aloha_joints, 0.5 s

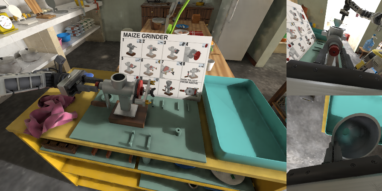R joints 134 78 -121 104 -79 96 -91, 393 -408 235, 6 2 -100, 90 43 6, 2. L joints 77 55 -108 59 10 88 62, 483 255 162, -1 -100 0, -100 1 1, 36. Torso joints 431. Base. Camera 122 15 471, 73 13 -67, 18 -98 0
[1.343, 0.962, -1.886, 1.026, 0.174, 1.541, 1.086, 0.33, 2.331, 1.362, -2.111, 1.807, -1.385, 1.676, -1.592, 0.02, 0.431, 0.000, 0.000, 0.000]

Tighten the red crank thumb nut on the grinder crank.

[1.347, 0.958, -1.897, 1.020, 0.184, 1.547, 1.192, 0.00, 2.333, 1.365, -2.108, 1.809, -1.385, 1.676, -1.592, 0.00, 0.432, 0.000, 0.000, 0.000]
